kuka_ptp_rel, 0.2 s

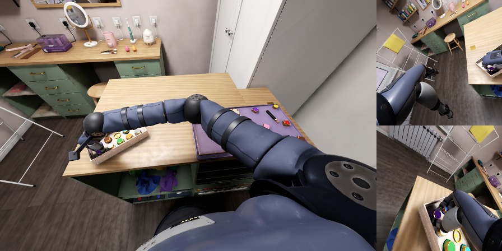R joints 75 -7 -90 73 57 -55 31, 505 230 32, 1 0 -100, 57 82 0, 11, tips 16 28 124, 15 64 125, 7 45 62, -10 43 56, -22 41 51. L joints 86 96 -47 126 87 -94 44, 380 420 310, 0 0 -100, -97 -26 0, 96, tips 15 12 123, 21 -106 124, 4 -106 125, -13 -107 122, -28 -104 102. Torso joints 687. Camera 119 -29 533, 58 -23 -78, -37 -93 0

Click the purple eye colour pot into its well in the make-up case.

R: PTP_REL {A1 0.40, A2 0.04, A3 0.32, A4 0.41, A5 0.17, A6 -0.48, A7 0.15}
R: GRIP(9.9)
R: SET_thumb({thumb_x -1.0, thumb_y -12.0, thumb_z 3.0})
R: SET_index({index_x -2.0, index_y 11.2, index_z 3.0})
L: PTP_REL {A1 0.11, A2 0.06, A3 0.12, A4 0.20, A5 0.11, A6 -0.13, A7 0.12}
